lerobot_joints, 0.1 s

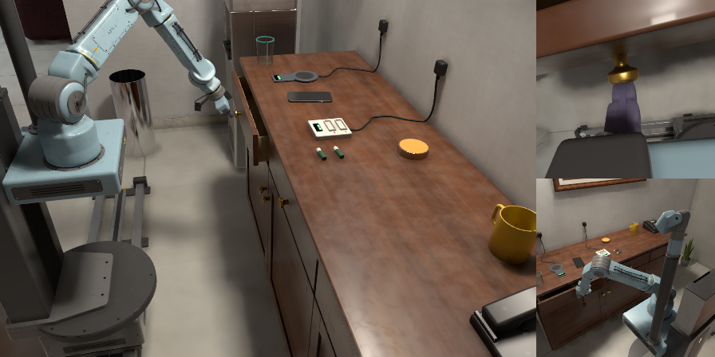R joints -58 59 -25 102 8 0 40, 550 334 48, 50 1 -87, 0 -100 -1, 0. Torso joints 435. Base. Camera 386 -1180 815, 16 80 -57, 98 -19 1
{"j1.pos": -57.7, "j2.pos": 58.7, "j3.pos": -25.3, "j4.pos": 102.1, "j5.pos": 7.9, "j6.pos": 0.3, "j7.pos": 40.3, "grip.pos": 0, "t1.pos": 435.0, "forward.pos": 0.0, "left.pos": 0.0, "turn_left.pos": 0.0}

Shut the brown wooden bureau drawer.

{"j1.pos": -54.6, "j2.pos": 59.9, "j3.pos": -24.6, "j4.pos": 97.2, "j5.pos": 6.4, "j6.pos": 3.2, "j7.pos": 38.4, "grip.pos": 0, "t1.pos": 435.0, "forward.pos": 0.0, "left.pos": 0.1, "turn_left.pos": 0.0}
